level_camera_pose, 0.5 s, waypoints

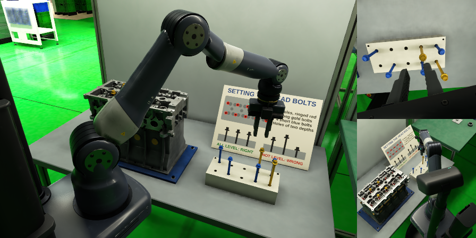R 295 486 787, 0 100 0, 98 0 -20, 27. Base. Camera 718, 1 48 88, 100 -1 0
R574621447500600500598500480027 B500500500

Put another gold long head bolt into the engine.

R577627446500600500598500480027
